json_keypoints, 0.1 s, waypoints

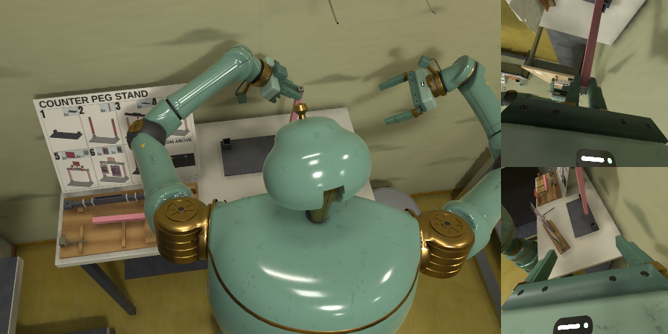R 544 -237 230, -4 82 -57, 100 5 0, 110. L 546 17 256, 14 -74 -65, 98 19 -1, 16. Base. Camera -277 90 1232, 51 3 -86, 6 -100 0
{"right": {"points": [548.9, -334.8, 298.6, 478.6, -240.2, 229.7, 608.4, -233.3, 229.5]}, "left": {"points": [529.3, 105.8, 334.3, 563.4, 20.0, 255.6, 528.3, 13.2, 255.9]}, "base": [0.0, 0.0, 0.000]}

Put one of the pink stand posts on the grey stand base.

{"right": {"points": [548.5, -334.6, 299.1, 478.2, -240.0, 230.3, 608.0, -233.0, 230.1]}, "left": {"points": [544.2, 87.1, 321.1, 571.3, -1.0, 243.5, 551.7, -4.9, 243.7]}, "base": [-0.1, 0.1, 0.000]}
